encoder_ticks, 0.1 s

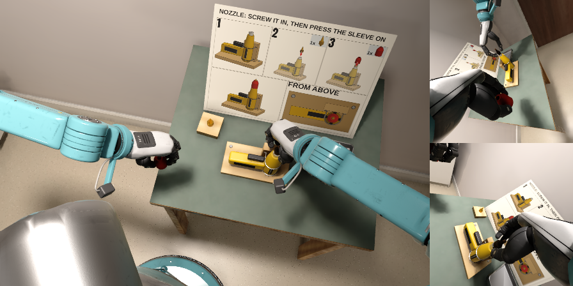R joints 120 50 -129 118 68 -33 41, 482 -172 162, -1 0 -100, 79 62 -1, 24, tips 15 28 124, 24 67 125, 6 67 125. L joints 90 46 -91 137 56 -63 48, 371 69 180, 0 0 -100, -64 77 0, 19, tips 15 -29 124, 24 -63 125, 6 -62 125. Torso joints 309. Base. Camera 157 -124 975, 34 11 -93, 31 -95 0
3413,2618,582,3386,2825,1669,2518,24,15,28,124,24,67,125,6,67,125,3074,2572,1016,3608,2688,1334,2589,19,15,-29,124,24,-63,125,6,-62,125,309,0,0,2048

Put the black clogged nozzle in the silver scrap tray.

3300,2630,721,3430,2659,1470,2795,24,15,28,124,24,67,125,6,66,125,3070,2572,1010,3605,2680,1340,2589,4,18,-48,118,22,-53,122,6,-54,122,312,0,0,2048
